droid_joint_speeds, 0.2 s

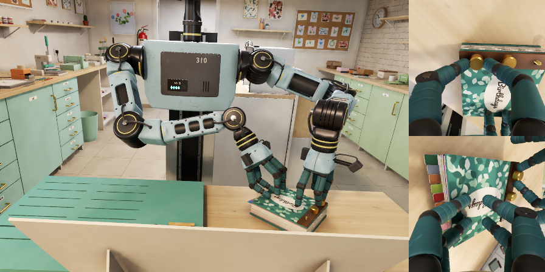R joints 45 -10 -76 87 21 -71 33, 396 249 59, 39 51 -76, 47 60 65, 14, tips 19 -15 131, 19 15 131, -19 15 131, -19 -15 131. L joints 34 70 -38 111 -107 93 -8, 424 345 60, 0 0 -100, 76 -65 1, 15, tips 19 15 132, 19 -17 131, -19 -56 131, -19 56 131. Torso joints 684. Base. Camera 1062 40 441, -94 2 -33, 0 100 4

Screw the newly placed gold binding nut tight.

[0.00, 0.00, 0.00, 0.00, 0.00, 0.00, 0.00, 0.73, 0.000, 0.000, 0.000, 0.000, 0.000, 0.000, 0.000, 0.000, 0.000, 0.000, 0.000, 0.000, -0.01, 0.17, -0.05, 0.03, 0.11, -0.13, -1.60, 1.00, 0.000, 0.000, 0.000, 0.000, 0.000, 0.000, 0.000, 0.000, 0.000, 0.000, 0.000, 0.000, 0.000, 0.000, 0.000, 0.00]
